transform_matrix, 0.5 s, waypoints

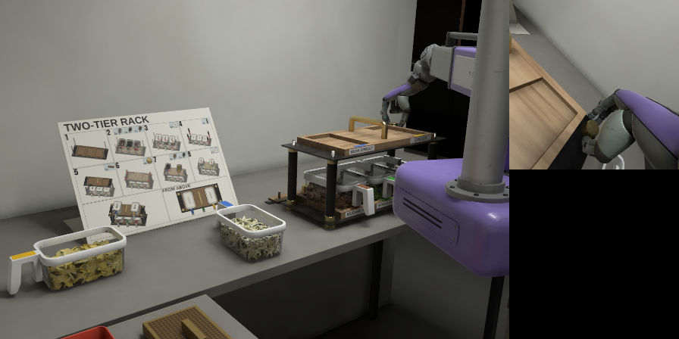R 778 -132 1001, 0 -1 -100, 86 51 -1, 29, tips 15 25 122, 24 72 123, 6 67 123, -9 31 78, -18 32 70. Base. Camera -608 609 1274, 94 -20 -27, -21 -98 0
matrix: -0.512 0.859 -0.001 0.778 0.859 0.512 -0.010 -0.132 -0.008 -0.006 -1.000 1.001; gripper: 0.029; thumb: 0.015 0.025 0.122; index: 0.024 0.072 0.123; middle: 0.006 0.067 0.123; ring: -0.009 0.031 0.078; little: -0.018 0.032 0.070
base: 0.000 0.000 0.000

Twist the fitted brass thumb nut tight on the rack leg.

matrix: -0.467 0.884 0.001 0.773 0.884 0.467 -0.003 -0.135 -0.003 -0.001 -1.000 1.001; gripper: 0.005; thumb: 0.018 0.055 0.110; index: 0.022 0.053 0.119; middle: 0.005 0.051 0.116; ring: -0.009 0.030 0.074; little: -0.017 0.031 0.066
